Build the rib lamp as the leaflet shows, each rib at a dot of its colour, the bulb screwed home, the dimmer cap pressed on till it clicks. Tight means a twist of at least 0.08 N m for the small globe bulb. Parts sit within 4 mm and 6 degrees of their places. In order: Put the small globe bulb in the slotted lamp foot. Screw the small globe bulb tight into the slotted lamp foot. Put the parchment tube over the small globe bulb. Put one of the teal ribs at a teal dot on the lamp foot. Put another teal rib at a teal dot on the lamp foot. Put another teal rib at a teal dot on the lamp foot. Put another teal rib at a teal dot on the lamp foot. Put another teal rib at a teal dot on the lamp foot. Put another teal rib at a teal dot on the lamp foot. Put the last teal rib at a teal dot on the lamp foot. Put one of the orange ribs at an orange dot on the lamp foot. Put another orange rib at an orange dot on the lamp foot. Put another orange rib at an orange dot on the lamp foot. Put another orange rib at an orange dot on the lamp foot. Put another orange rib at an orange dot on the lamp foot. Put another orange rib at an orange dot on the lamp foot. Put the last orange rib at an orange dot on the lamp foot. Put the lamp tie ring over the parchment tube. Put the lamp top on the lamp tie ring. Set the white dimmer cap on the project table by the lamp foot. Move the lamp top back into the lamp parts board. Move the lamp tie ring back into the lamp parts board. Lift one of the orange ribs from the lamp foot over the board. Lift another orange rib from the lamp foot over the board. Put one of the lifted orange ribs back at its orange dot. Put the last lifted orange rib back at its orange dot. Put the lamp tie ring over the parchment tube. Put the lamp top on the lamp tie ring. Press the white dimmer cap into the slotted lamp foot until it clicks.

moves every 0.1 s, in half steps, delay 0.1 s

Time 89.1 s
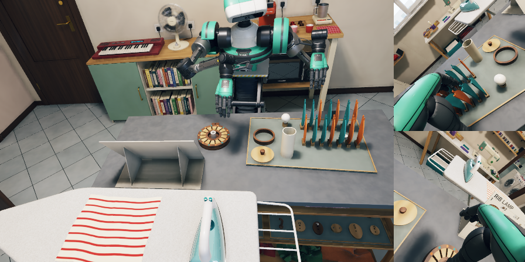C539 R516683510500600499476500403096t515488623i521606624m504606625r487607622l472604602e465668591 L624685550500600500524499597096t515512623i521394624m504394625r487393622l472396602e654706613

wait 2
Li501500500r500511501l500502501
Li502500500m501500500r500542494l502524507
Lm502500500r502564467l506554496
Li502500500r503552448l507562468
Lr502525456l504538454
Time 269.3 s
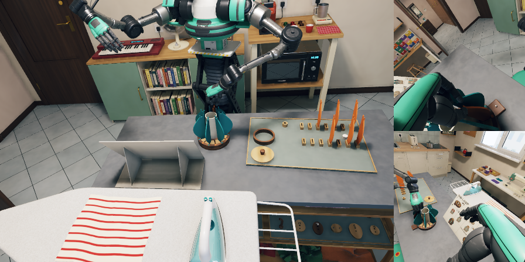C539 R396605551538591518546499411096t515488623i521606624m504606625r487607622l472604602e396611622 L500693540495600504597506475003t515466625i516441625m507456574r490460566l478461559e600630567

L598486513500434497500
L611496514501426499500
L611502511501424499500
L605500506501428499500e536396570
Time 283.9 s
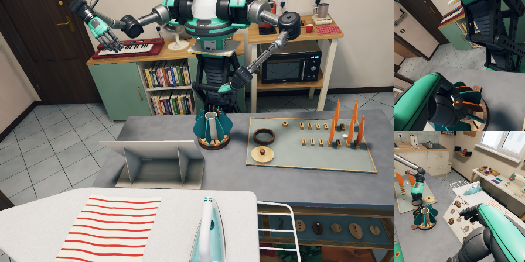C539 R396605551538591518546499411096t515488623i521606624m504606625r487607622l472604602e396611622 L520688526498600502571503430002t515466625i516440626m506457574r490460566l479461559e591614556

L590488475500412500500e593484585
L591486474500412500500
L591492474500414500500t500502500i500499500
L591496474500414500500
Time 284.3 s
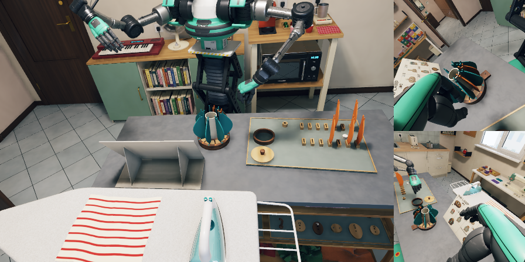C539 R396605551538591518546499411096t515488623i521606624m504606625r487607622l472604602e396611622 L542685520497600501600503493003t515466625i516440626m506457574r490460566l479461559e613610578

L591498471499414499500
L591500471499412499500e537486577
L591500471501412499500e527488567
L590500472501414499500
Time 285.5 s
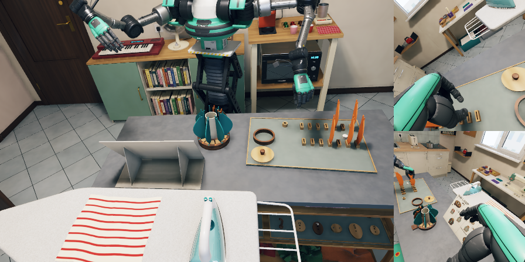C539 R396605551538591518546499411096t515488623i521606624m504606625r487607622l472604602e396611622 L599686503499600499478501598005t515468625i516440626m506457574r490460566l479461559e623604601

L594510468503412497500
L594510471503412497500
L593512469501412496500
L591514471500414497500
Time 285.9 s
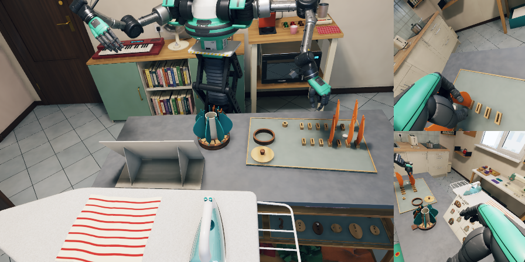C539 R396605551538591518546499411096t515488623i521606624m504606625r487607622l472604602e396611622 L616688499499600500431499573005t515468625i516439626m506457574r490460566l479461559e621606594

L587516472501418499500
L572514477503432497500
L549510483503450497500
L525504491501474499500
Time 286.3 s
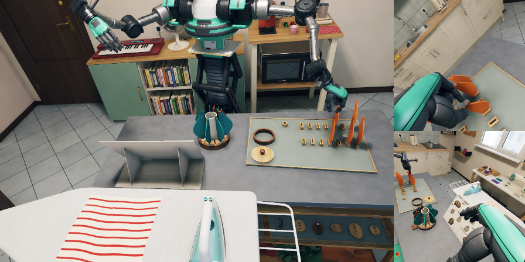C539 R396605551538591518546499411096t515488623i521606624m504606625r487607622l472604602e396611622 L633691493499600500403499525005t515468625i516439626m506457574r490460566l479461559e614610579

L507500498501490499500
hold
L499500501
L500504500
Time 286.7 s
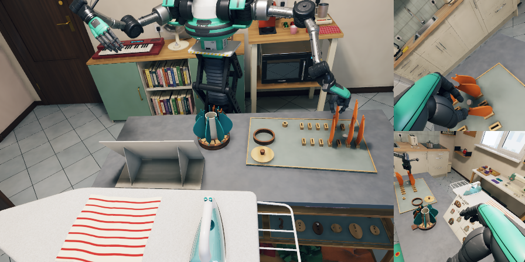C539 R396605551538591518546499411096t515488623i521606624m504606625r487607622l472604602e396611622 L634691493499600500402499520005t515468625i516439626m506457574r490460566l479461559e613611578

L501522501
L501542501500498500500
L501554501
L500550500
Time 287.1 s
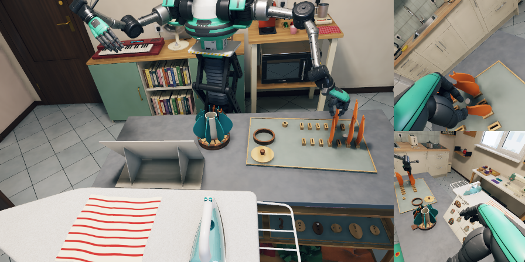C539 R396605551538591518546499411096t515488623i521606624m504606625r487607622l472604602e396611622 L634698493500600500402499520005t515468625i516439626m506457574r490460566l479461559e611612575

L499532501
hold
L500498500499500499500
Lt500496500i500504500
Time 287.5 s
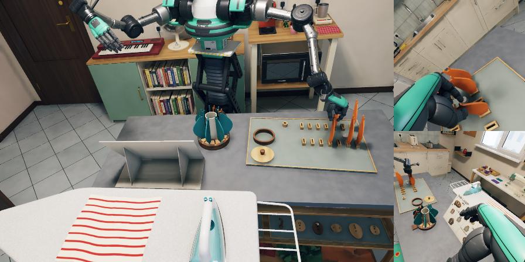C539 R396605551538591518546499411096t515488623i521606624m504606625r487607622l472604602e396611622 L634702493500600500402500520005t515468625i516439626m506457574r490460566l479461559e610614574

Lt500494500i500507500
L500500500t500494500
Lt500494500i501507499
Lt500494500
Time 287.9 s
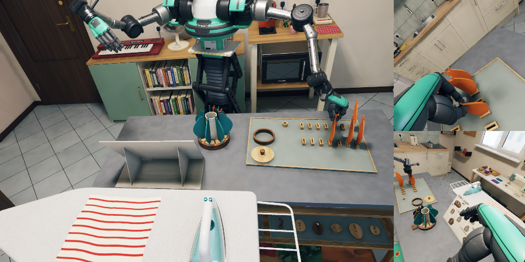C539 R396605551538591518546499411096t515488623i521606624m504606625r487607622l472604602e396611622 L634702493500600500402500520000t515462625i516445626m506457574r490460566l479461559e610614574

Lt501497498i501505498
Lt501494497i501508497m500500498r500500498l500499498
Lm501500497r500500497l501500497
Lt500492498l501499497
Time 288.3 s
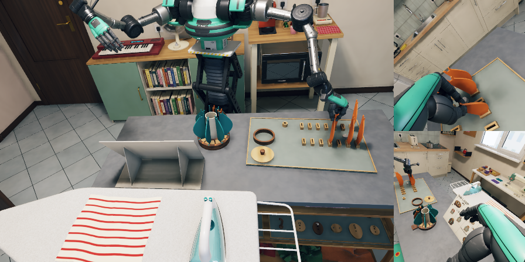C539 R396605551538591518546499411096t515488623i521606624m504606625r487607622l472604602e396611622 L634702493500600500402500520000t515462624i516447626m506457572r490460564l479461557e610614574

L501496501i501507498m500500497r500500497l501499498
L506476500
L508450497t501493498m500500497r500500497l500500498
L507422498
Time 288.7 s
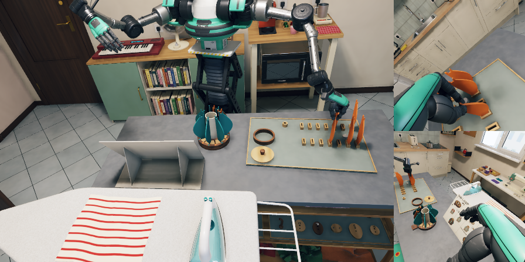C539 R396605551538591518546499411096t515488623i521606624m504606625r487607622l472604602e396611622 L635698493500600500402500520000t515462625i516447626m506457569r490460561l479460555e611612576

L501402499
L500388500i501508498m500499498r500499499l500499499
L499382499
L494382500
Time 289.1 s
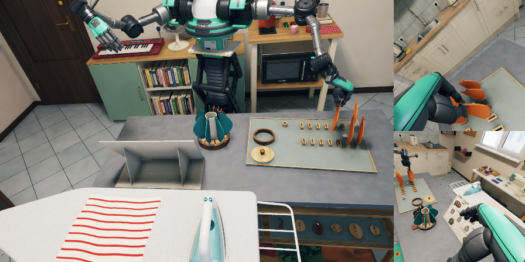C539 R396605551538591518546499411096t515488623i521606624m504606625r487607622l472604602e396611622 L635679493500600500402500520000t515462625i516447626m507456567r490459560l479460554e615609580

L482388502501498499500
L451412506501496499500e503500503
L415440511501496499500e497502494
L391470515501494499500e493504485
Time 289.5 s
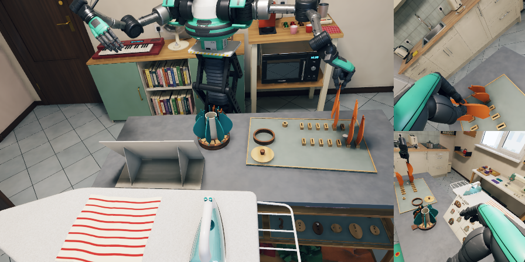C539 R396606551538591518546499411096t515488623i521606624m504606625r487607622l472604602e396612622 L626658494501600500402501518000t515462625i516447626m506456566r490459559l479459553e616607583

L383488516500492500500
L380500516500492500500
L379500514501494499500
L379500514503494500500
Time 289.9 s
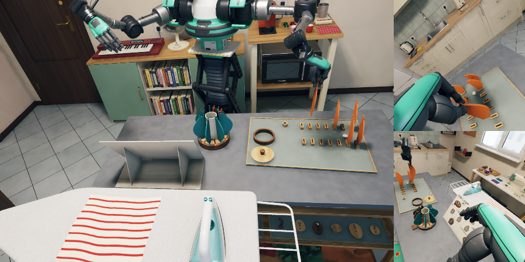C539 R396605551538591518546499411096t515488623i521606624m504606625r487607622l472604602e396612622 L606656497502600499401502513000t515462625i516447626m506456566r490459559l479459553e614608580

L379500517503492500500e466500451
L379500517500492500500e459496447
Re499498501 L377500516500492500500e452486446
Re499502499 L383504516503494500500e448474445
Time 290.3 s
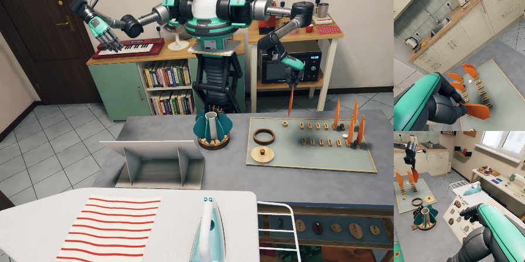C539 R396605551538591518546499411096t515488623i521606624m504606625r487607622l472604602e396611622 L578656500502600499400502508000t515462625i516447626m506456566r490459559l479459553e605607568

L390498514501494499500e441462449
L391494515501492499500e436456451
L387496517500492500500e424454450
L384498517500492500500e415456453
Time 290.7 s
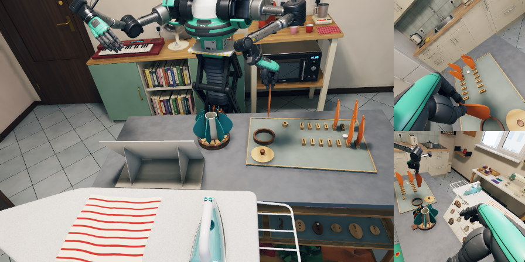C539 R396605551538591518546499411096t515488623i521606624m504606625r487607622l472604602e396611622 L555655503503600500400503503000t515462625i516447626m506456566r490459559l479459553e592599557

L383498516500492500500e408464457
L383496516500494500500e403464463
L384498514501494499500e396464470
L384496514500492500500e395472477
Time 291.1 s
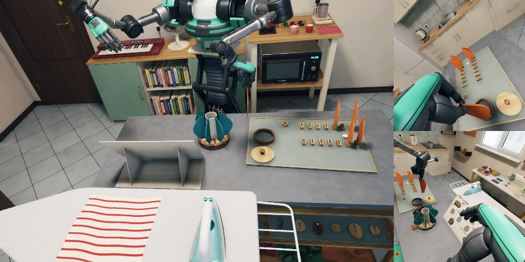C539 R396605551538591518546499411096t515488623i521606624m504606625r487607622l472604602e396611622 L530655506504600500400504498000t515462625i516447626m506456566r490459559l479459553e572591549

L383498516500492500500e389476486
L383498516500494500500e388484493
L384496514500494500500e384490500
L396496514501494501500t502492498i501507498e397496507
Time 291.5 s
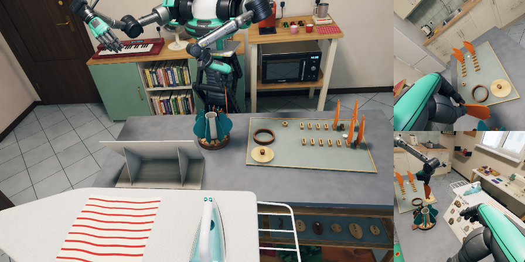C539 R396605551538591518546499411096t515488623i521606624m504606625r487607622l472604602e396611622 L509655508505600500400505493000t515462625i516447626m506456566r490459559l479459553e554588547

L414498512500494500500e411500512
L449500507
L480500503
hold
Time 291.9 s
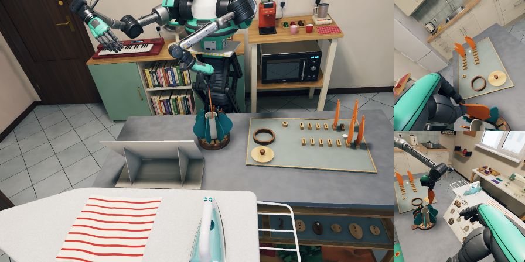C539 R396605551538591518546499411096t515488623i521606624m504606625r487607622l472604602e396611622 L493655510506600501401506490000t515462625i516448626m506456566r490459559l479459553e536588548

hold
hold
hold
L500516503497496503500
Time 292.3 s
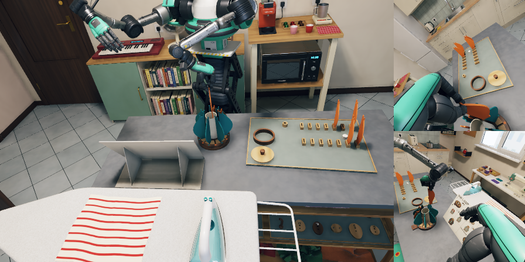C539 R396605551538591518546499411096t515488623i521606624m504606625r487607622l472604602e396611622 L494655510505600501401505490000t515462625i516448626m506456566r490459559l479459553e536588548

L500540506497492503500
L502572507497488503500
L502596507496488502500
L502608504
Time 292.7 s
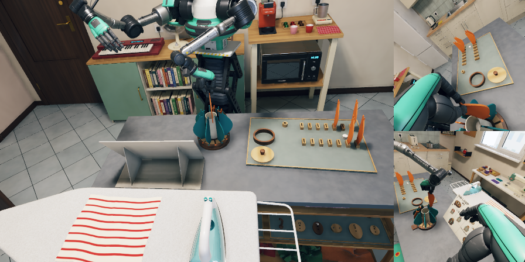C539 R396605551538591518546499411096t515488623i521606624m504606625r487607622l472604602e396611622 L494668511504600499402503483000t515462625i516448626m506456566r490459559l479459553e535595547

L500608503499498501500e484552496
L500600500e479546502
L499590501
L501568501
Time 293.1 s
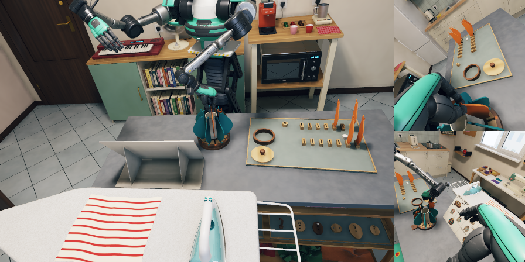C539 R396605551538591518546499411096t515488623i521606624m504606625r487607622l472604602e396611622 L494689511503600498402503481000t515462625i516448626m506456566r490459559l479459553e531606547

L501542501
L500518500
hold
hold
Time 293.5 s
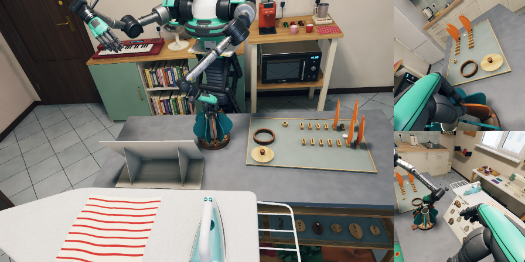C539 R396605551538591518546499411096t515488623i521606624m504606625r487607622l472604602e396611622 L494695512503600498402503482000t515462625i516448626m506456566r490459559l479459553e530609547

hold
L500504500
L499510501
L499514501500498500500
